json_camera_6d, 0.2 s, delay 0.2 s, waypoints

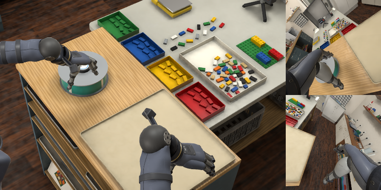R 118 204 1240, -3 67 74, 95 -21 22, 96, tips 15 -12 123, 21 106 124, 4 106 125, -13 107 122, -28 104 102. L -216 -58 1636, -3 67 74, -73 49 -47, 96, tips 15 12 123, 22 -104 125, 4 -106 125, -13 -107 122, -27 -103 103. Camera 2218, 3 -67 -74
{"right": {"position": [0.118, 0.204, 1.240], "rotation": [-0.304, -0.710, 0.635, 0.952, -0.208, 0.222], "gripper": 0.096, "thumb": [0.015, -0.012, 0.123], "index": [0.021, 0.106, 0.124], "middle": [0.004, 0.106, 0.125], "ring": [-0.013, 0.107, 0.122], "little": [-0.028, 0.104, 0.102]}, "left": {"position": [-0.216, -0.058, 1.636], "rotation": [0.679, 0.559, -0.477, -0.734, 0.488, -0.473], "gripper": 0.096, "thumb": [0.015, 0.012, 0.123], "index": [0.022, -0.104, 0.125], "middle": [0.004, -0.106, 0.125], "ring": [-0.013, -0.107, 0.122], "little": [-0.027, -0.103, 0.103]}}

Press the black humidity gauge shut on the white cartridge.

{"done": true}
